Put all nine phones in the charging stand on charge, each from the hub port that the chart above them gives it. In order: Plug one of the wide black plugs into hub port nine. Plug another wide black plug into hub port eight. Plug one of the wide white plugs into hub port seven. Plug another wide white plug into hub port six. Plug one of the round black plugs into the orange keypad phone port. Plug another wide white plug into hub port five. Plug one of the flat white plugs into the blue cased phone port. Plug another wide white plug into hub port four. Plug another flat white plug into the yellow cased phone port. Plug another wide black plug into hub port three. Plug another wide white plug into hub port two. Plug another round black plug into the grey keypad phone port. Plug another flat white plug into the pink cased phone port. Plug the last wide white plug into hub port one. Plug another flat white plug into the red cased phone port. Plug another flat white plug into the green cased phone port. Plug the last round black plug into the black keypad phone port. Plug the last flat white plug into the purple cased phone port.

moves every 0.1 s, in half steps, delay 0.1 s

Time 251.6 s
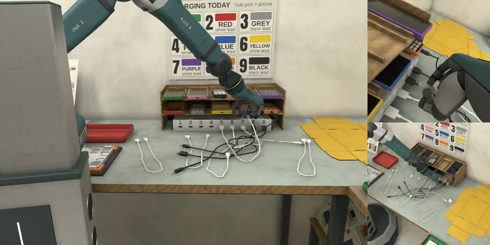C516 R554572504497594534599507490000t517535606i519555607m506545563e462466462

R500500500500500500500
hold
R500498503
R500498511499498501500
R501498517
R502500518500498500500
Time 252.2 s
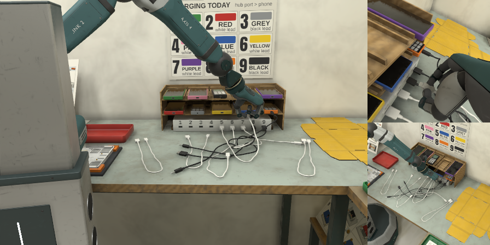C516 R554572506496594534599508490000t517535606i519555607m506545563e462467463

R502500518500498500500
R499500518499496501500
R499500518
R502498518500498500500
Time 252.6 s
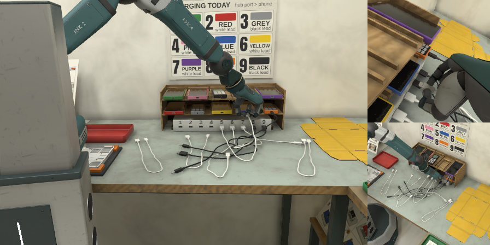C516 R554572509494594533599509493000t517535606i519555607m506545563e463468464

R502498516500498500500
R502500513500498500500
R500500511
R499498510
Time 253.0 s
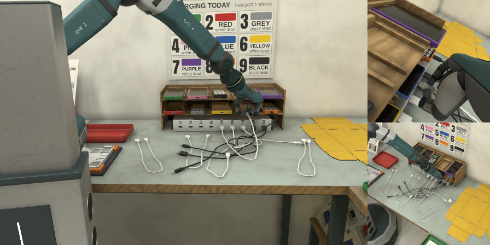C516 R555572513494594533599509494000t517535606i519555607m506545563e463469466

R497498509500498500500
R497498509
R499500507
R499500507
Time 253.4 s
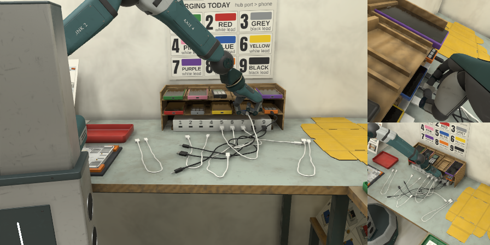C516 R555572514493594533599509495000t516535606i519556607m506545563e463469466

hold
hold
R499500499
R498500493
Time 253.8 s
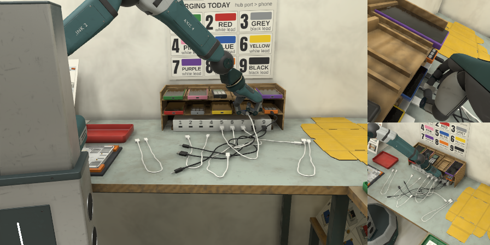C516 R555572514493594534599509495000t516536606i519556607m506545563e463469466

R498500487500502500500
R499500483
hold
R500500494500500500500
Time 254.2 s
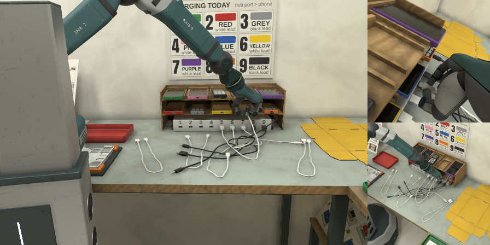C516 R554572512494594534599509494000t517535606i519555607m506545563e463468466

R500500497
hold
hold
hold
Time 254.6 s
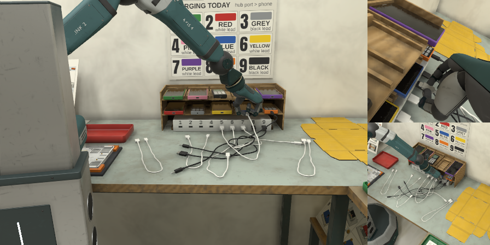C516 R554572511494594533599509493000t517535606i519555607m506545563e463468465

hold
R501500499
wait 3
R500500503503500497500
R500502506
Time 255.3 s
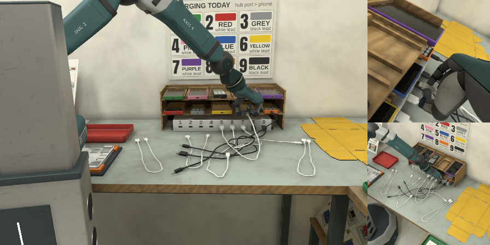C516 R555572511494594533599509493000t517535606i519555607m506545563e463468465

R500500508503500497500
R500500508
R499500507500498500500
R499500507
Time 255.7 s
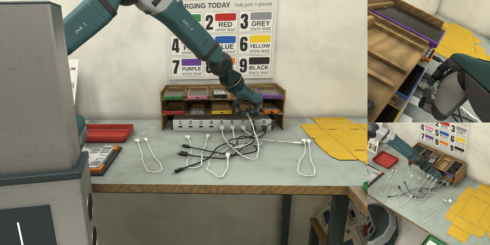C516 R555572512496594535600507493000t517535606i519555607m506545563e463468466

R500500508
R500500508
hold
R500500506
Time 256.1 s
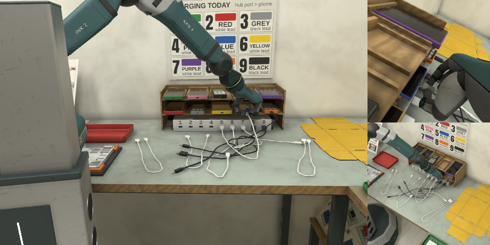C516 R555572514495594535600507494000t517535606i519555607m506545563e463469466

hold
hold
R500500506499498499500
R500500511
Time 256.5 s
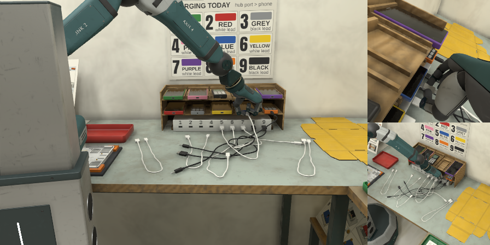C516 R555572514495594535600507494000t516535606i519556607m506545563e463469466

R502500513
R500500514500498500500
Rt506520487i504482488
hold
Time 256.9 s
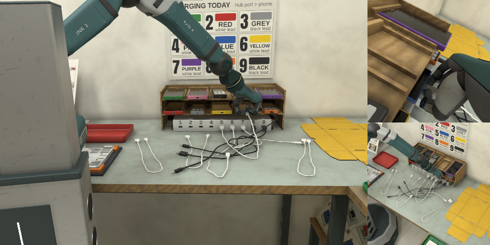C516 R555572516495594535600507495000t516536606i519555607m506545563e464470467

R499500499
R498500496
hold
R500500497
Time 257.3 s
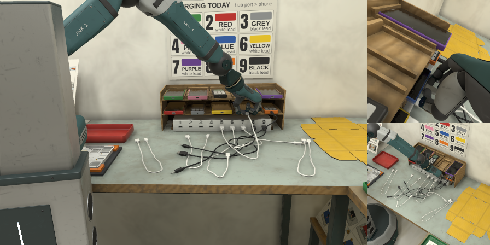C516 R555572516495594535600507495000t518536606i519556607m506545563e463469467

R500500497500500500500
hold
hold
hold
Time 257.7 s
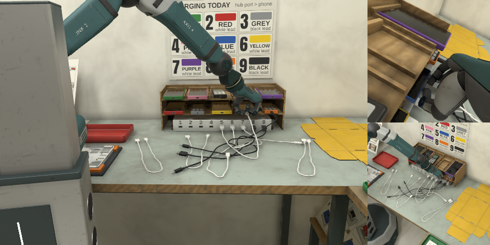C516 R555572515495594535600507495000t518535606i519555607m506545563e464469467

hold
hold
R500500497
hold
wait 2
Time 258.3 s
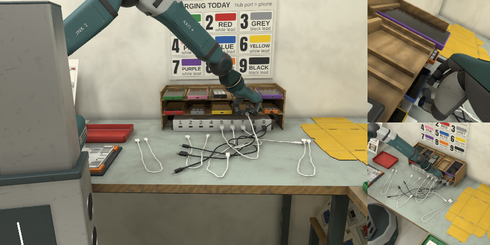C516 R555572515496594535600507495000t518535606i519555607m506545563e464469467

Rt502511495i502490495
Rt500501500i500499500
Rt500498500i499502500
R499500501t500496500i499504500
Rt500493500i499508499m500499503
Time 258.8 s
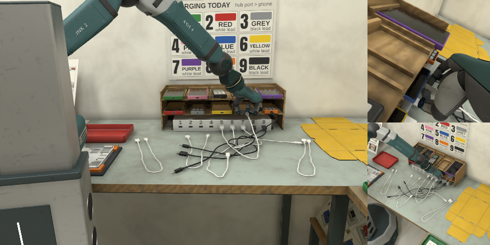C516 R555572515496594535600507495003t518533607i518557608m506545563e464469467

Rt500492501i499509500m500500506
Rt499498500i499506500m500500506
Ri500502500m500500506
R500500494504504498500i500499500m500499505
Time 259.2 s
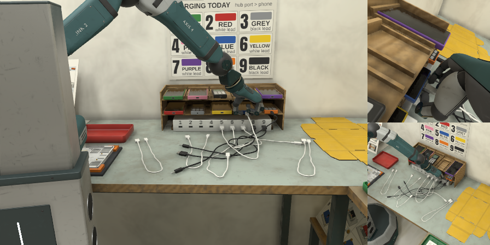C516 R555572515495594535600507495013t518527607i517566608m506544569e463469467

R498502482511512494500m500499504
R496502475515516490500m500500503
R496502472517518488500
R498502479514514491500
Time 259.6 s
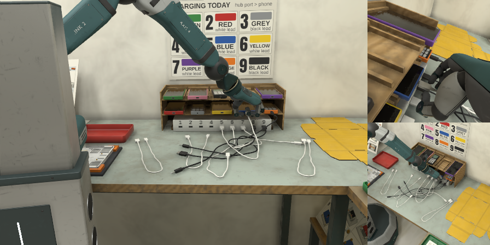C516 R555572511504590542599502487011t517529607i518565608m506544574e463468465

R498502490
hold
hold
hold
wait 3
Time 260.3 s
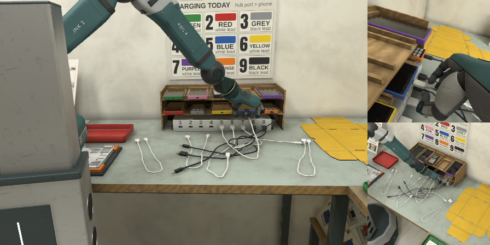C516 R555573510508588546598500482011t517529607i518565608m506544574e462467464

R502498504
R503496506
hold
hold
hold
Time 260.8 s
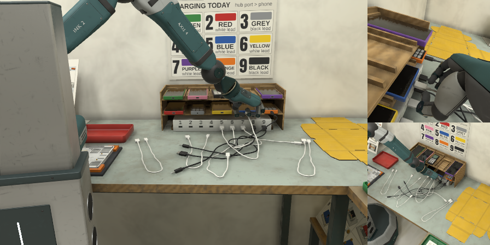C516 R555572510508588546598500482011t517529607i518565608m506544574e462467464

Rt501505500i501495500
hold
Ri500495500
Ri500495500
Ri501495500
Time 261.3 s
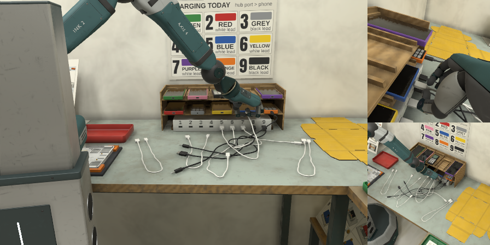C516 R555572510508588546598500482004t518533607i518560608m506544574e462467464

Rt500498500i501495500
Rt500496500i501495500
Rt500502498i500497498
Rt501509496i501494496m500500497
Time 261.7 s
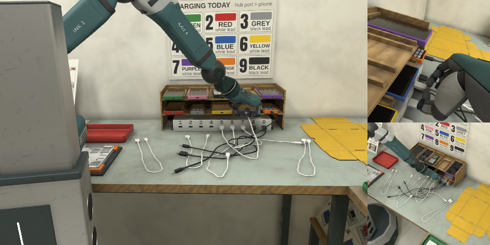C516 R555572510508588546598500482003t518531607i519555608m506544574e462467464

Rt501511495i501494495
Rt501510496i502492495m500500497
Ri502491495m500500497
R500498500m500500497
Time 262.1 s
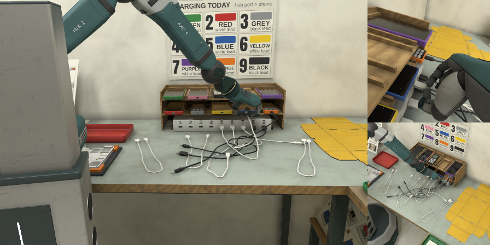C516 R555572510508588546598500482001t518534606i520556608m506544571e462467464

R499494501m500500497
R497492503
R497496506501498499500t501511494i500490493m500500497
R499500507t501509495i500491494m500500497
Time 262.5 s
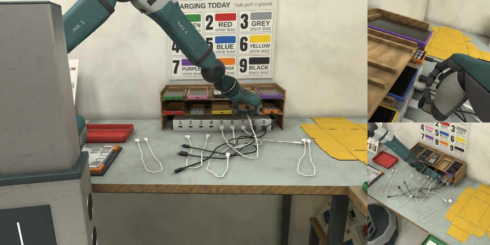C516 R555571510508588546598500482001t518534607i521555608m507544568e462466464

R500500508500498500500t502511494i501489493m500500497
R500500508t502513493i501487492m500500497
R502500510t503515491i503486491m500501498
R502500513500498500500t504517489i504484489
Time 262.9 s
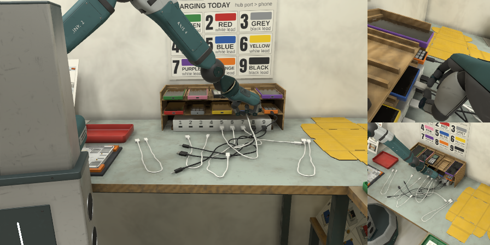C516 R554571511508588547599500483000t517534607i519555608m507544564e462466464

R502500513t504519488i504482487m500501499
R502498513t505520488
R500498511
R499500507t505519488
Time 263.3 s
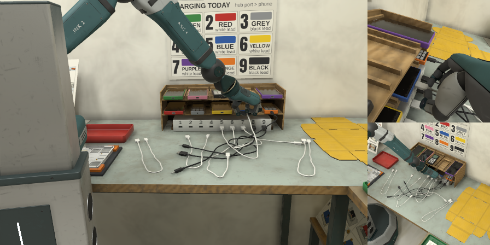C516 R555571512507588547599500483000t515536606i519555608m507545563e462467465

R500500500
R501500496499500499500
hold
R501500499
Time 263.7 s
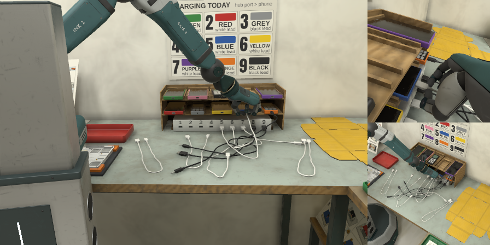C516 R554571512508588547599500483000t516536606i519555607m507545563e462466465

hold
hold
R499500501500500500500
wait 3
Rt501512493i502489494
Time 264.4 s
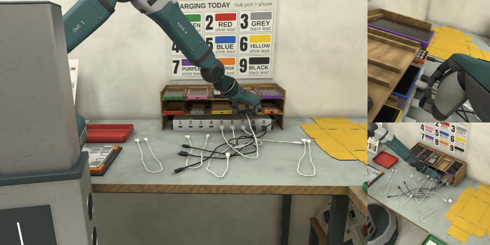C516 R554571512508588547599500483000t517536606i519554607m507545563e462466464

Rt500497502i500501502
R500500506t500493503i499505503
Rt500491503i499507502
Rt500489502i498511501m500499502
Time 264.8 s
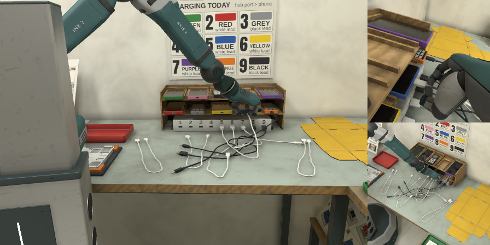C516 R554571511508588547598501483000t517538605i520554606m507545562e462466464

Rt499493500i498510500m500499506
Rt500497500i499509500
Ri499503500m500500506
R501496496i500499500m500500506
